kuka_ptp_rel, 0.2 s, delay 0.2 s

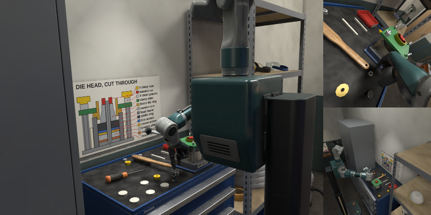R joints 86 44 -112 118 59 -103 155, 445 -201 51, 0 0 -100, 24 -97 0, 17, tips 15 24 125, 15 69 126, 6 44 74, -10 41 66, -21 39 60. Torso joints 848. Base. Camera -296 634 496, 69 -70 -16, -72 -70 -4

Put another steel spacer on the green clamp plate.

PTP_REL {A1 -0.02, A2 -0.02, A3 0.00, A4 -0.07, A5 -0.01, A6 0.03, A7 -0.04}
